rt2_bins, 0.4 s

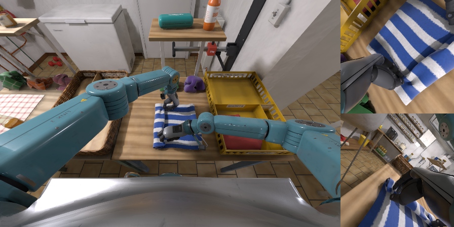R 322 22 35, 0 33 -95, 0 95 33, 14, tips 15 33 125, 21 62 125, 4 62 125. L 524 27 27, 0 57 -82, 1 82 57, 1, tips 16 -39 124, 22 -57 125, 5 -53 124. Base. Head 0 57. Camera 127 0 580, 54 0 -84, 0 -100 0

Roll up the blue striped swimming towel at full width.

0 130 144 139 85 129 127 186 128 125 128 128 130 128 128 131 128 128 128 128 128 128 128 255 128 128 128 128 128 128 128 128 128 128 128 128 128 128
